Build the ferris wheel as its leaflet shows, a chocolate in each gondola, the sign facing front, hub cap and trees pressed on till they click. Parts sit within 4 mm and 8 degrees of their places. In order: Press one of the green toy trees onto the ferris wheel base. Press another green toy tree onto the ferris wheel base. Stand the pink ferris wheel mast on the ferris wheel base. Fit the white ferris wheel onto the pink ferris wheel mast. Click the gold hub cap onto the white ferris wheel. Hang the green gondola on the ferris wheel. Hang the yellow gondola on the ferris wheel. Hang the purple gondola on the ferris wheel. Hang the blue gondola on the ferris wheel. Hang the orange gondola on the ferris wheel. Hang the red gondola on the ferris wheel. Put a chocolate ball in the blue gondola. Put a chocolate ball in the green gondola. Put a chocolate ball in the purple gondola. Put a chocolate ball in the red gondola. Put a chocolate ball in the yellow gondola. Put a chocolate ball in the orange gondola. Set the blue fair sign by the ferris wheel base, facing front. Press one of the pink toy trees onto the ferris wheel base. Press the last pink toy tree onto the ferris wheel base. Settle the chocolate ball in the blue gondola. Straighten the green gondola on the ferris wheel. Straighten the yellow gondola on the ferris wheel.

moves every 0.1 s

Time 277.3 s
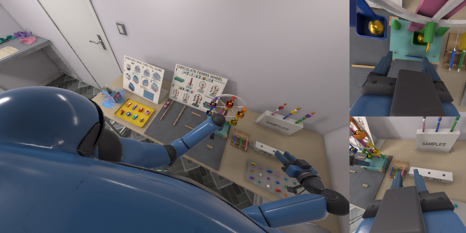C557 R634656294509553584599500489033e559657223 L563689353521591535586500448080e485648289

L461498529501508499500
L460500528501508499500
L460500525501509499500
L460500526501509499500
L460499527501508499500
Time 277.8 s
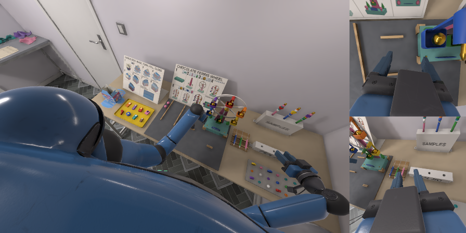C557 R634656294509553584599500490033e559657223 L541689368529590532576499435080e473652289

L459499527501508499500
L457499526501508499500
L457498525501508499500
L458498525501509499500
L458499525502509500500
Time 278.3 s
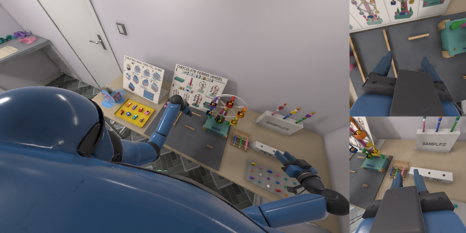C557 R634656294509553584599500489033e559657223 L518688382536589528564498423080e465652294

L459499525502508500500
L459499525501508499500
L459498525501508499500
L459498526501508499500
L459498527501509499500
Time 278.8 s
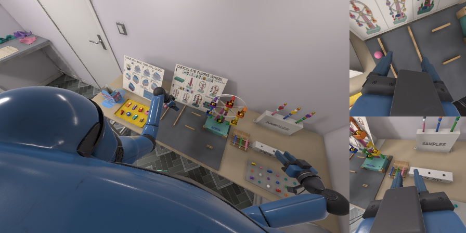C557 R634656294509553584599500489033e559657223 L494687396542587524550499413080e459649304

L460500527501509499500
L463504523501507500500
L475513514501504500500
L487519507501502500500
L495513502
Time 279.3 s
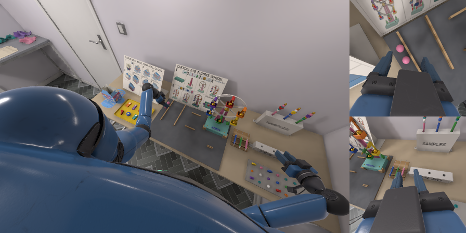C558 R634656294509553584599500489033e559657223 L478692406546586520539500408080e453643315

L499504500
hold
hold
L501509499500500500460
L501518499499500500460
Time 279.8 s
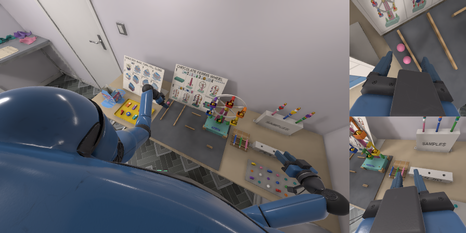C557 R634656294509553584599500489033e559657223 L478695406546587520540500408080e453644315

L501518499500500500460
L501514500
L500512499
L499509500500500500471
L499505500
